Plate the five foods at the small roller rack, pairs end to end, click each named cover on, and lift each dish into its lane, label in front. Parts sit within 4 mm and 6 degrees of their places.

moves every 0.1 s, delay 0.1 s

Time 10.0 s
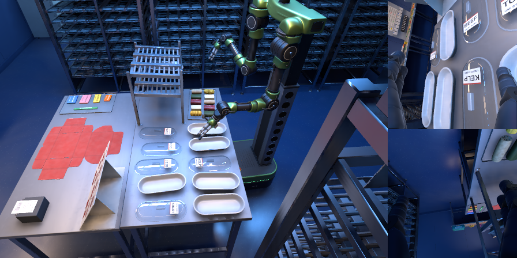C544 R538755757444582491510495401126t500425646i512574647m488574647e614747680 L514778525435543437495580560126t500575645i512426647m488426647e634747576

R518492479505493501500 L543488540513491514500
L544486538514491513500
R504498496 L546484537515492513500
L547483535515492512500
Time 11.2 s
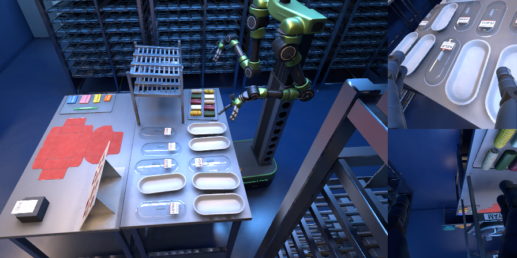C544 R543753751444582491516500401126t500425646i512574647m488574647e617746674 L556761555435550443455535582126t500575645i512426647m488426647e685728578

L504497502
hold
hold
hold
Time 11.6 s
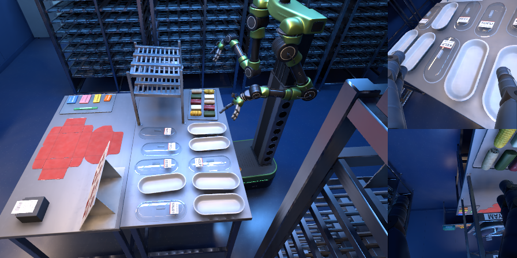C544 R543753751444582491516500401126t500425646i512574647m488574647e617746674 L556760555435550443454535582126t500575645i512426647m488426647e686727577

R500499500
R500495500e499496501 L500496500e500496502
R500491500e500491501 L500491500e500491502
R500489500e500489500 L500489500e500489502
hold
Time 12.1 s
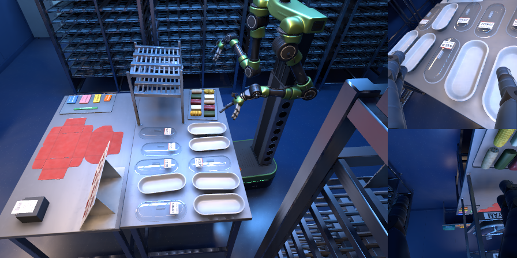C544 R543751751444582491516500401126t500425646i512574647m488574647e617744674 L556758555435550443454535582126t500575645i512426647m488426647e686725577

hold
hold
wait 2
B499505499
B499514498
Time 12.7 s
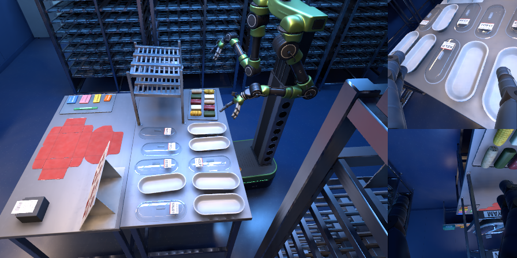C544 R543750751444582491516500401126t500425646i512574647m488574647e618743673 L556757555435550443454535582126t500575645i512426647m488426647e687724576

L501500498 B498523497
B497531496
R502497494 L502501494501500500500 B496540495
B495547495
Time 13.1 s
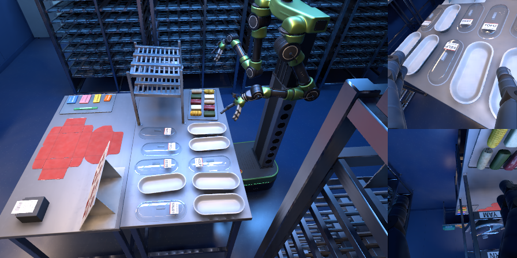C544 R547750740444582491515500401126t500425646i512574647m488574647e621743661 L559757544435550443455535582126t500575645i512426647m488426647e689724564

B494553494
B494558493
B494563492
L500500499 B494566492
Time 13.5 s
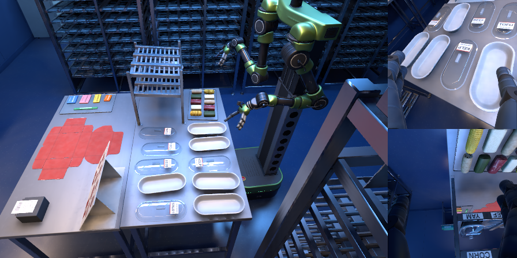C544 R556750717444582492513500401126t500425646i512574647m488574647e628743637 L563757521434550445457535583126t500575645i512426647m488426647e694724539

B494567491
B494568491
B494568492
B494566492
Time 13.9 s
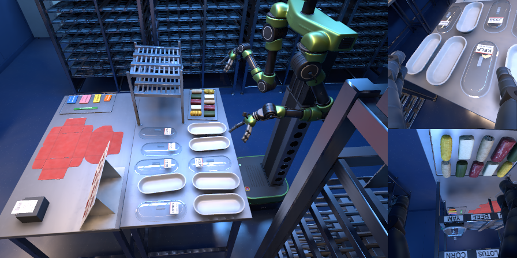C544 R566750690444582494510500401126t500425646i512574647m488574647e636743609 L568757494432551447459534585126t500575645i512426647m488426647e699724508

B494563492
B494559493
B494553493
B495547494
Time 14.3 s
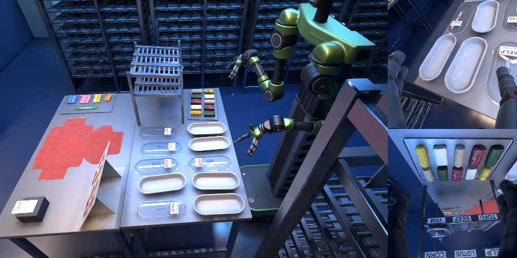C544 R573750669443582495508500400126t500425646i512574647m488574647e642743584 L571757473431551448461534585126t500575645i512426647m488426647e703724482

B496540495
B497532496
B498524497
B499515498
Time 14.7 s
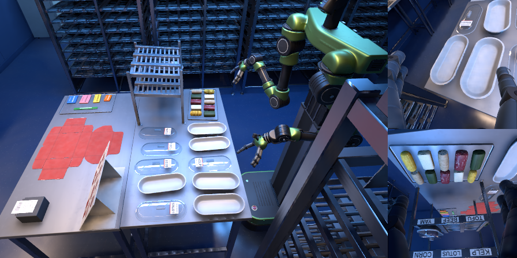C544 R577750654443582496507500400126t500425646i512574647m488574647e645743570 L573757458430551449462534586126t500575645i512426647m488426647e704724467

hold
hold
hold
hold
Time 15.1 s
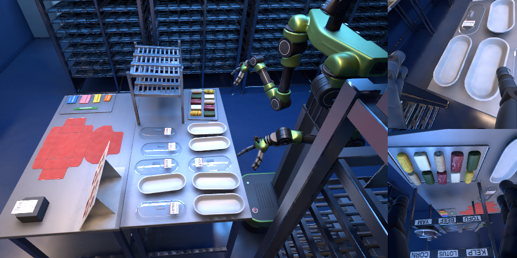C544 R578750652443582496507500400126t500425646i512574647m488574647e645743568 L573757456430551449463534586126t500575645i512426647m488426647e704724465

hold
hold
R496505501500500499500t500504500i500496500m500496500
R490512507500500497500t500512500i500488500m500488500
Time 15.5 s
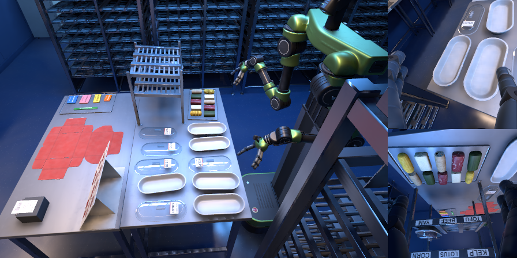C544 R578750652444582496507500400126t500426646i512573647m488573647e645743568 L573757456430551449462534586126t500575645i512426647m488426647e704724466

R480524515500501494500
R473533521500501491500t500511499i500489499m500489499
R467540525500501489500t500511499i500489499m500489499
R464544527501501488500t500511500i500489500m500489500
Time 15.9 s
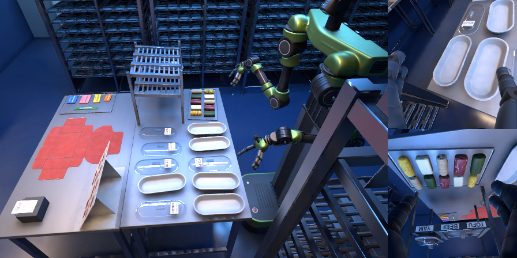C544 R572758657449586496506499400104t500439646i512560647m488560647e642744576 L573757456430551449462534586126t500575645i512426647m488426647e704724466

R462545527501501488500t500512500i500488500m500488500
R462546527501501488500t500513500i500487500m500487500
R462546527501501488500t500502500i500499500m500499500
R462547527501501488500t500505500i500497500m500497500
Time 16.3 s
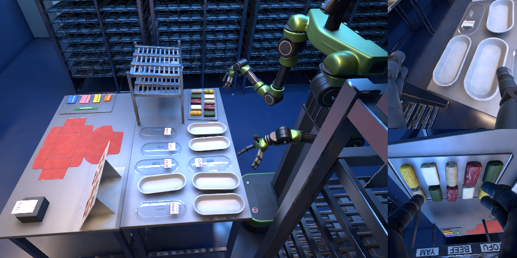C544 R560773666462592497505498400075t500453645i512545646m488545646e633743587 L573757456430551449462534586126t500575645i512426647m488426647e704724466

R462547528501501488500t500503500i500496500m500496500
R462546527501502488500t500503500i500497500m500497500
R464544526501502488500t500506500i500495500m500495500
R467540524501501489500t500501500i500499500m500499500
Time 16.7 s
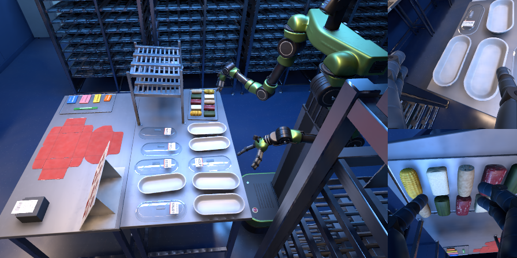C544 R546791677476597497503498400070t500456645i512543647m488543647e620739599 L573757457430551449463535586126t500575645i512426647m488426647e704724466

R474532519501501491500t500505500i500496500m500496500
R481523514500500494500t500501500i500499500m500499500
R489513508t500504500i500497500m500497500
Rt500499500i500499500m500499500
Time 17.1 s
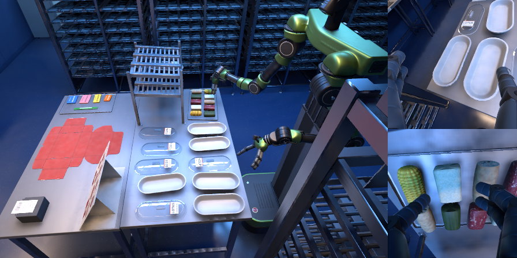C544 R539800682485599497502497400064t500459646i512541647m488541647e610734607 L572757457430551449463535586126t500575645i512426647m488426647e704724466

hold
R501499499501500500500
R501499499
hold
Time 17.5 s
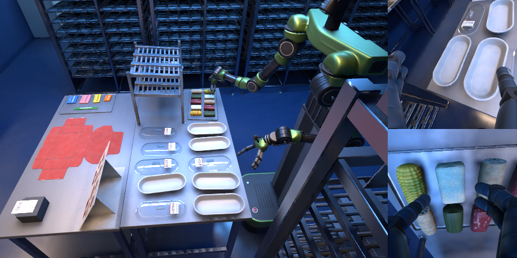C544 R538801683485599497502498400064t500459645i512540647m488540647e609734607 L573757457430551449462535586126t500575645i512426647m488426647e704724466

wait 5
R502498499
hold
hold
hold
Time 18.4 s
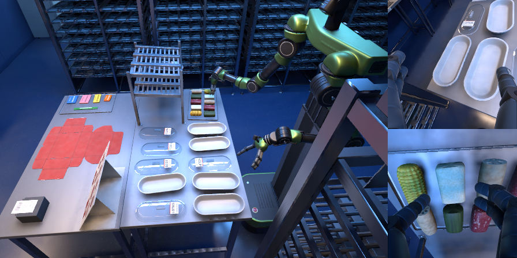C544 R538801683485599498502498400064t500459645i512540647m488540647e609734607 L573757457430551449462535586126t500575645i512426647m488426647e704724466

R497506500
R492515500
R490527500
R490535500
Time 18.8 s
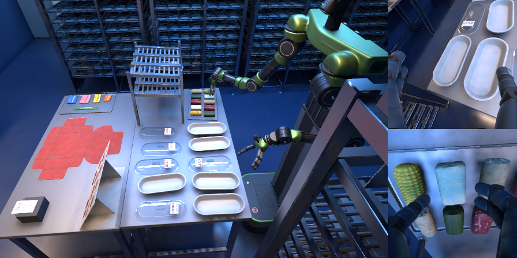C544 R536807683485599498502498400064t500459645i512540647m488540647e607732609 L573757457430551449462535586126t500575645i512426647m488426647e704724466

R493534500
R497528499t500504500i500496500m500496500
R500516499t500512500i500488500m500488500
R501508498t500512500i500488500m500488500
